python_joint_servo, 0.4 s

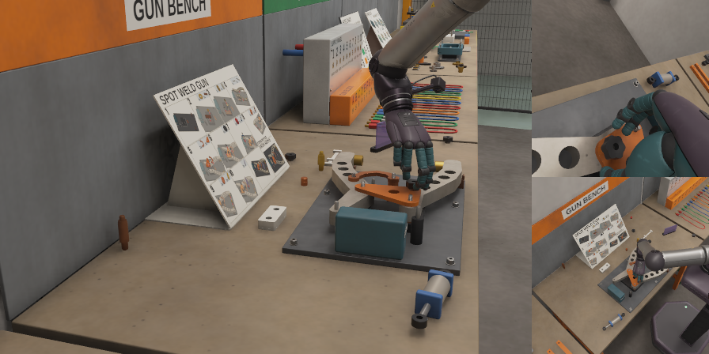R joints -55 82 -52 100 -82 -87 12, 389 193 93, 0 0 -100, -53 85 0, 46, tips 15 15 124, 24 76 126, 7 76 125, -10 40 66, -22 39 60. Torso joints 907. Base. Camera 294 1368 487, 31 -90 -32, -95 -32 -1
arm.servo_j([-0.967, 1.437, -0.908, 1.753, -1.431, -1.525, 0.214])
arm.gripper.move(0.046)
arm.move_thumb(0.015, 0.015, 0.124)
arm.move_index(0.024, 0.076, 0.126)
arm.move_middle(0.007, 0.076, 0.125)
arm.move_ring(-0.010, 0.040, 0.066)
arm.move_little(-0.022, 0.039, 0.060)
torso.move(0.907)
base.move(0.000, 0.000, 0.000)

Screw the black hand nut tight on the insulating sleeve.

arm.servo_j([-0.992, 1.479, -0.946, 1.638, -1.586, -1.586, 0.066])
arm.gripper.move(0.035)
arm.move_thumb(0.016, 0.025, 0.123)
arm.move_index(0.023, 0.070, 0.125)
arm.move_middle(0.007, 0.071, 0.124)
arm.move_ring(-0.010, 0.040, 0.064)
arm.move_little(-0.021, 0.039, 0.059)
torso.move(0.904)
base.move(0.000, 0.000, -0.001)
